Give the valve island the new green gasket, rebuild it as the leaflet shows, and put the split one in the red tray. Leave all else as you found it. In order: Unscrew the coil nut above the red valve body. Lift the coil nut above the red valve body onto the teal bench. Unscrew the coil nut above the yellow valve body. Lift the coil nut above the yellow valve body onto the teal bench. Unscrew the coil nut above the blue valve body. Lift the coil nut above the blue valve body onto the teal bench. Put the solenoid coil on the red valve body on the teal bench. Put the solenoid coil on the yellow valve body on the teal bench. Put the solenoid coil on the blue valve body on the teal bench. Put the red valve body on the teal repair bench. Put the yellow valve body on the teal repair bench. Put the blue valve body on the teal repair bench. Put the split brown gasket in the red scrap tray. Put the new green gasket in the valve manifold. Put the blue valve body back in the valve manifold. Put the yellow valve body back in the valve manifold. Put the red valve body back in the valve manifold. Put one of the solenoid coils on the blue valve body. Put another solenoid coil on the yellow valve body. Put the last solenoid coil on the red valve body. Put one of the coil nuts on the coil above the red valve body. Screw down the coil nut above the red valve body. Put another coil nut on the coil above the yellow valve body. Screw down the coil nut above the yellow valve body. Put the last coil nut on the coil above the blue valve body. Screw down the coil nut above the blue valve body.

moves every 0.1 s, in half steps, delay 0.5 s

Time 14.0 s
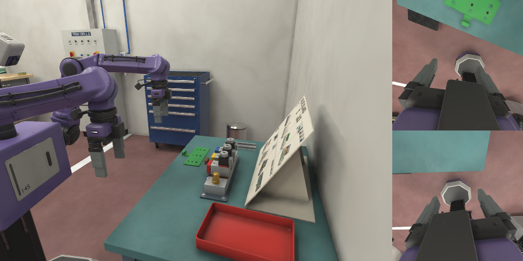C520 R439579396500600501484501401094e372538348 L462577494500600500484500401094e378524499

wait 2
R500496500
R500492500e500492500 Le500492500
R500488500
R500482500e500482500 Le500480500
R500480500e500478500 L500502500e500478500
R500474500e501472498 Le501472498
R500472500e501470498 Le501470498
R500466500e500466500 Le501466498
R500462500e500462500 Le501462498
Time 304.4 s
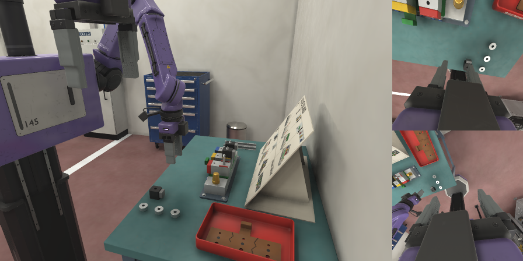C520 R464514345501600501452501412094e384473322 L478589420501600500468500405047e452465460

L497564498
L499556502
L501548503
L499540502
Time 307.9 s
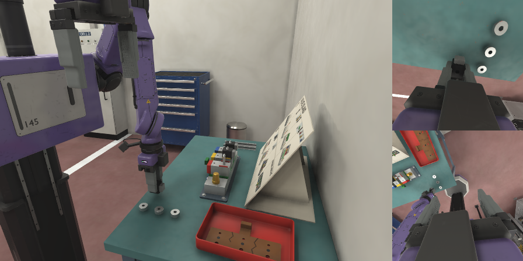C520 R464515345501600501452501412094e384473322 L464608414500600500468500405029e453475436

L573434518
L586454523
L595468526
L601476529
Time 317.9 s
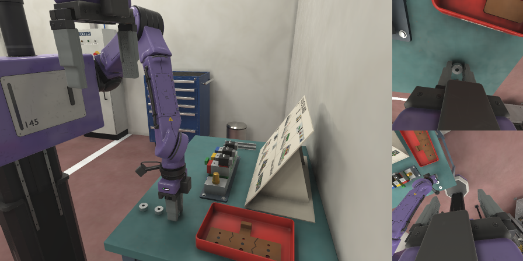C520 R464515345501600501452501412094e384473322 L481617389500600500468500405028e463490429

L500500500500500500504
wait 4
L498488499
L497474501
L497454501
L499440502500496500500
L500428500500470500500
L501418498500440500500
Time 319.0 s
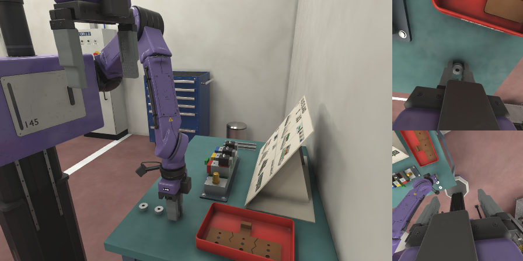C520 R464515345501600501452501412094e384473322 L481617389500600500468500405025e463490429

L504414500500418500500
L509412508500408500500e454446520
L516418516501406503500
L523424524501406503500
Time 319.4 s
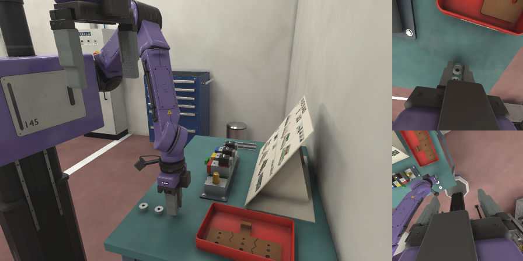C520 R464515345501600501452501412094e384473322 L481611389500600500469500405025e462486432

L533434535499406502500
L543444542500406500500
L550458549500406500500
L555470554502404501500
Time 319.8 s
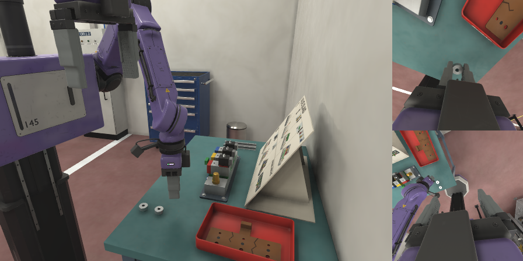C520 R464515345501600501452501412094e384473322 L482597389501600499508499400025e454477434

L559480558500404500500
L562488560501406498500
L562492562501406498500
L562492562501406498500
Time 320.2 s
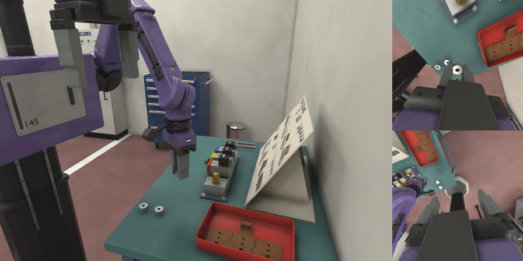C520 R464515345501600501452501412094e384473322 L487585394500600499559499419025e448470438

L561492564500406500500
L561492564500406500500
L562492562500406500500
L560494561502408501500
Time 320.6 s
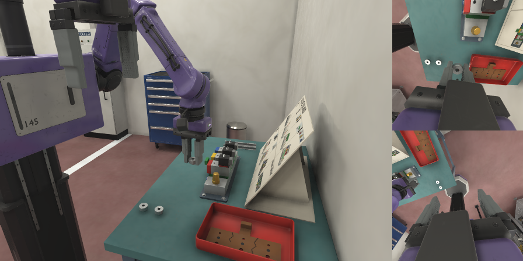C520 R464515345501600501452501412094e384473322 L498581405500600500595500468025e447469439

L556496556501420498500
L550502553501436498500
L541512546501460498500
L531522538
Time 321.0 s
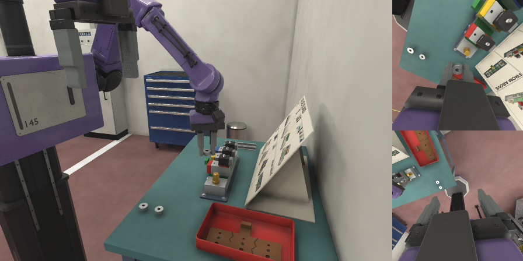C520 R464514345501600501452501412094e384473322 L509580415500600500597500522025e449471438

L520528525
L510530515500498500500
L503528506
L500522500
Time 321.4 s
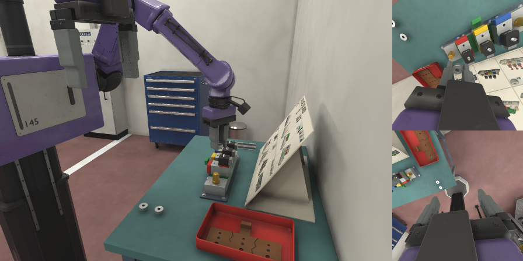C520 R464515345501600501452501412094e384473322 L518579424500600500578500562025e453474437

hold
hold
hold
hold
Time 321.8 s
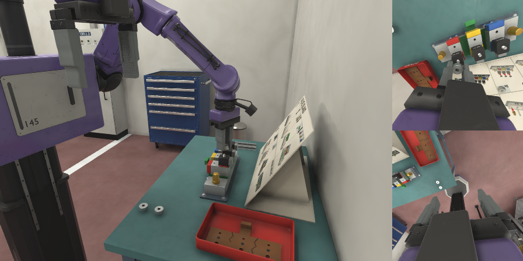C520 R464515345501600501452501412094e384473322 L521583429500600500575500567025e456476438

L499504502
L498506503
L500508504
L501508503
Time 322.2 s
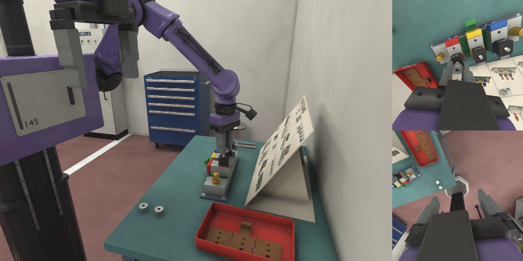C520 R464515345501600501452501412094e384473322 L521586429500600500575500567025e458477438

L500510500
L500510500
L501510498
L500508500
L500506500
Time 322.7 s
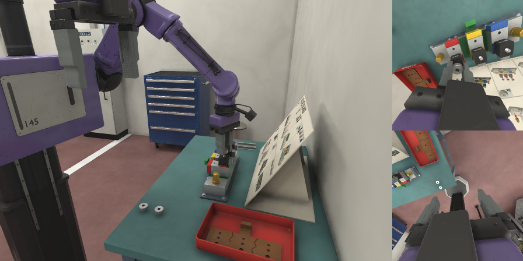C520 R464515345501600501452501412094e384473322 L521587429500600500575500567025e458477438

hold
hold
L500508500500516500500
L500508500500536500500
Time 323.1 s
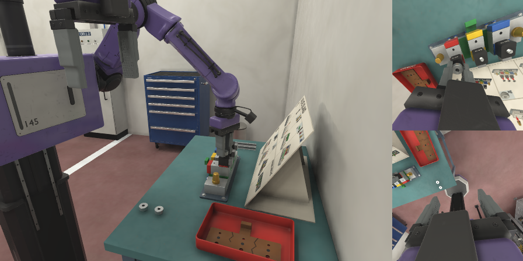C520 R464514345501600501452501412094e384473322 L521589429500600500575500567025e459478438

L500508500500574500500e515496531
L498508499500606500500
L498508499500630500500
L498508499500640500500
L498508499499642502500
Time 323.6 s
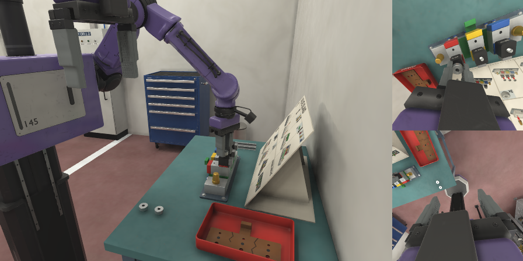C520 R463514345501600501452501412094e384473322 L521589429500600500577500564025e459478438

L498508499499644502500
L498508499501644503500e530504565
L497508501501644503500
L497508501501644503500
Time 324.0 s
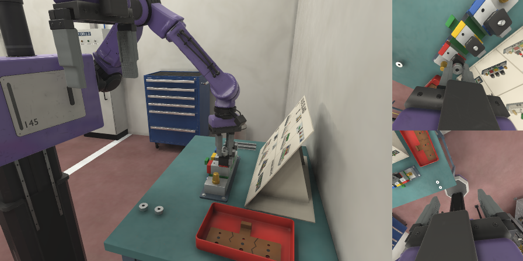C520 R464514345501600501452501412094e384473322 L521589429501600500600499500025e462476445

L497510501499644502500
L497508501499644502500
L497508501501644503500e529524567
L497508501501644503500
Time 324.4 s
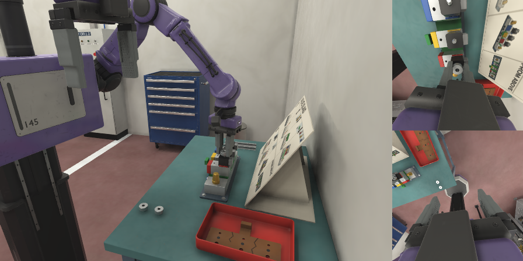C520 R464514345501600501452501412094e384473322 L521589429501600500568499427025e466476455

L497508501501644503500
L496508500499644502500
L497508501500644500500e524540564
L497508501500644500500
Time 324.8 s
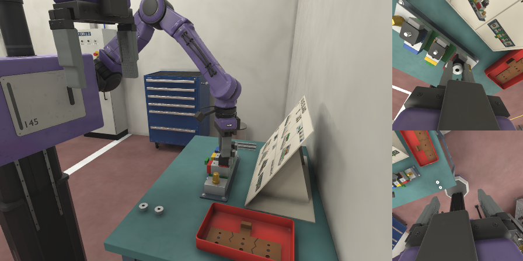C520 R464514345501600501452501412094e384473322 L521589429501600500493500400025e470478466

L497508501500644500500
L497508501502644501500
L497508501502644501500e518548549
L497508501502644501500
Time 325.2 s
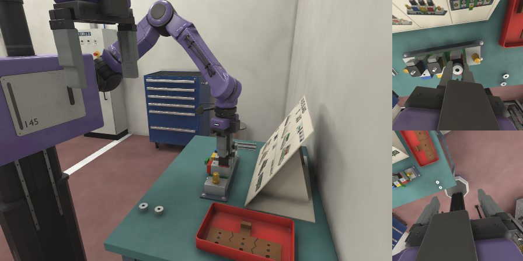C520 R464515345501600501452501412094e384473322 L521589429500600500423500437025e474483476

L497506501499644502500
L497506501499644502500
L499506502499644502500
L499506502500644500500e512546532
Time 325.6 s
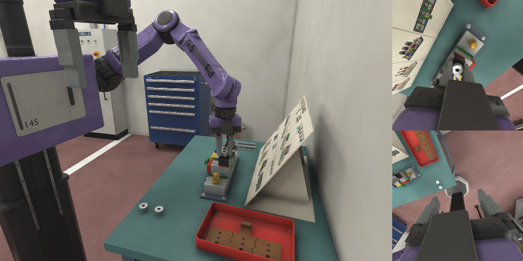C520 R464514345501600501452501412094e384473322 L521589429500600500400500503025e476488483

L499506502500644500500
L499506502500644500500
L499506502502644501500
L500506500502644501500e506538517
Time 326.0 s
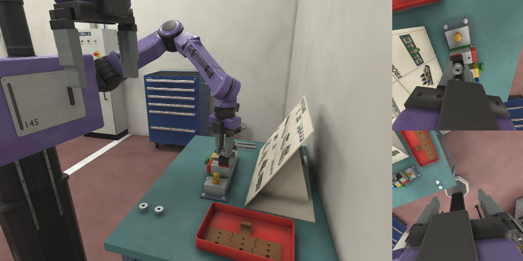C520 R464514345501600501452501412094e384473322 L521589429500600500434500575025e479495490

L500506500500636500500
L500506500500598500500
L500506500500554500500
hold
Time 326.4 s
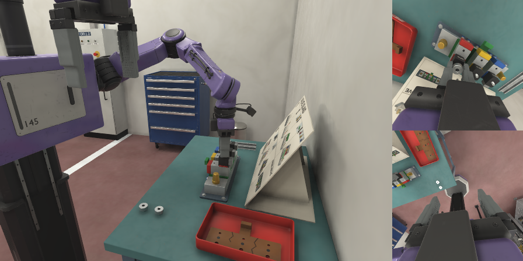C520 R464514345501600501452501412094e384473322 L521589429500600500510500600025e480502495

hold
hold
hold
L500502500
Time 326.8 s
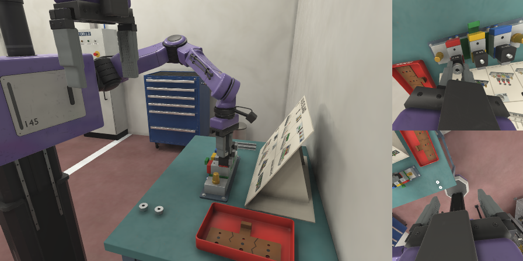C520 R464514345501600501452501412094e384473322 L521589429501600500571499571025e481507497

L500500500500502500515
L500500500500502500509
L500498500500494500500
L498498499500454500500
L498498499500410500500
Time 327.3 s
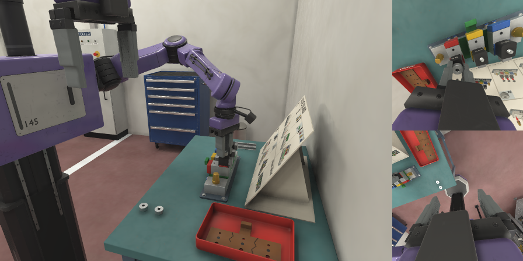C520 R464514345501600501452501412094e384473322 L521589429501600500574499567025e481507498

L498500499500378500500e496476486
L500500500500364500500
L500500500500358500500
L500498500500356500500e496466479
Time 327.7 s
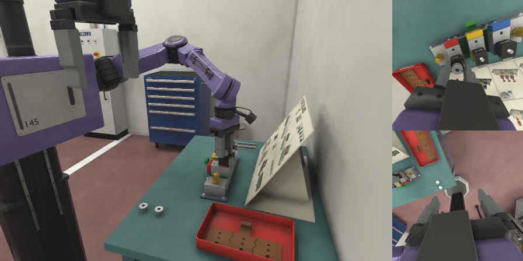C520 R464515345501600501452501412094e384473322 L521589429500600500573499568034e481507498

L500498500500356500500
L500498500500358500500
L500500500500358500500
L500498500500358500500e488460468
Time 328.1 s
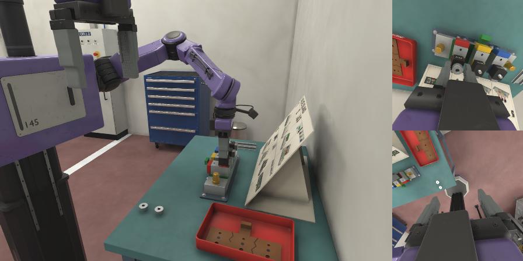C520 R464515345501600501452501412094e384473322 L521589429500600500515500599034e480504496

L499498502500358500500
L499498502500358500500
L499498502500358500500
L500500500500358500500e485460453
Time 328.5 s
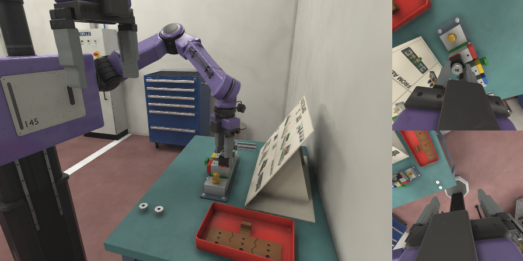C520 R464514345501600501452501412094e384473322 L521589429500600500430500571034e479496491

L500500500500358500500
L500500500500358500500
L500500500500358500500
L500500500500358500500e479470440
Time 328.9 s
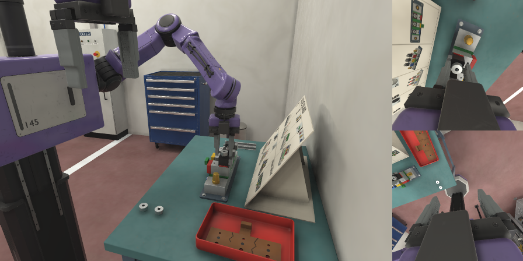C520 R464515345501600501452501412094e384473322 L521589429500600500400500508034e477490486

L500500500500358500500
L501498498500358500500
L503498499500358500500
L503498499500358500500
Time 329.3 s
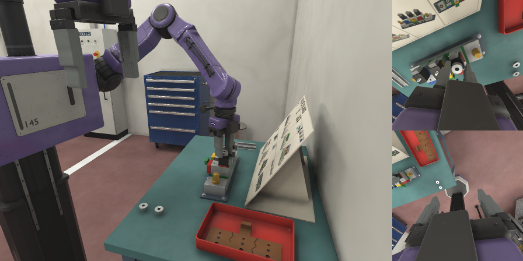C520 R464514345501600501452501412094e384473322 L520589429500600500426500432034e474483477

L502500501500358500500e478488442
L500500500500358500500
L499500502500358500500
L500500500500358500500
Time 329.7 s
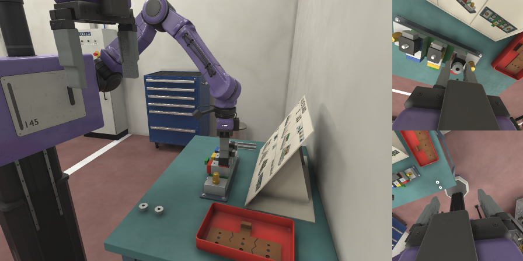C520 R464515345501600501452501412094e384473322 L520589429500600500499500400034e471479467

L500500500500358500500
L500498500500358500500
L500498500501358498500e477506448
L500498500501358498500
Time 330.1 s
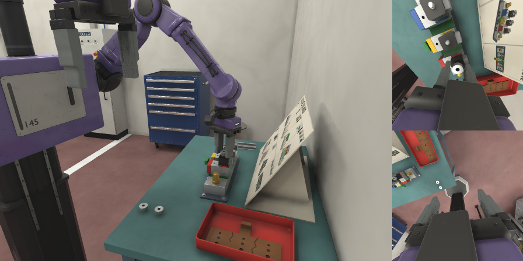C520 R464514345501600501452501412094e384473322 L521589428500600500573500431034e467476457

L500500500500358500500
L500500500500366500500
L500500500500404500500
L501500498500448500500
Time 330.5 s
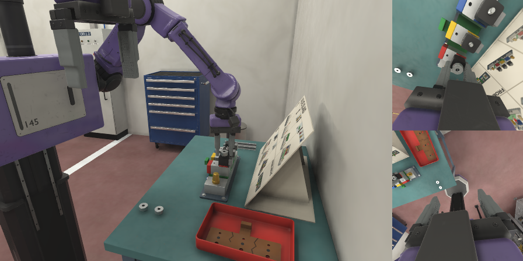C520 R464515345501600501452501412094e384473322 L521589429500600500600500507034e463476446

hold
L500500500
hold
hold
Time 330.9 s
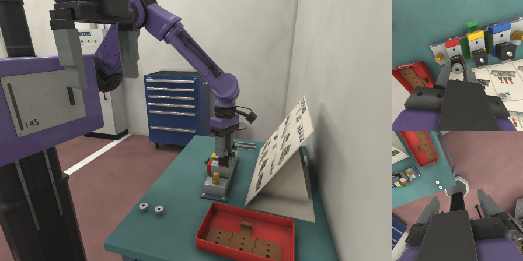C520 R464514345501600501452501412094e384473322 L521589429500600500565500576034e459478438

hold
L500500500500500500493
hold
L500500500500500500493
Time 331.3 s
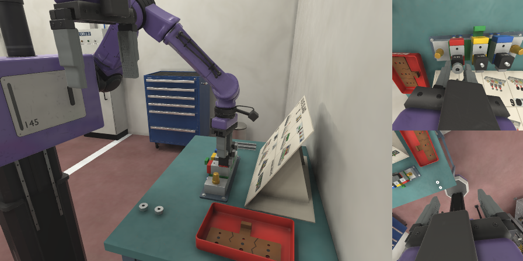C520 R464514345501600501452501412094e384473322 L521589429500600500553500585034e458479436

hold
hold
hold
L500500500500500500493
L500500500500500500504
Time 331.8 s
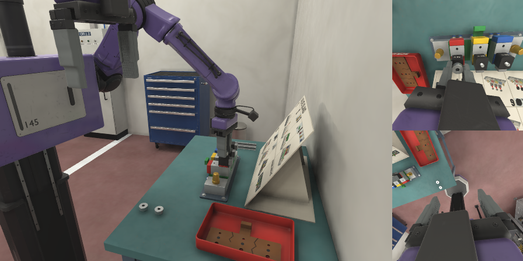C520 R464515345501600501452501412094e384473322 L521589429500600500553500585025e458479436

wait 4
L500502500500516500500
L500502500500536500500
L500502500500572500500
L500502500500604500500
L499502502500626500500
L497502501500636500500
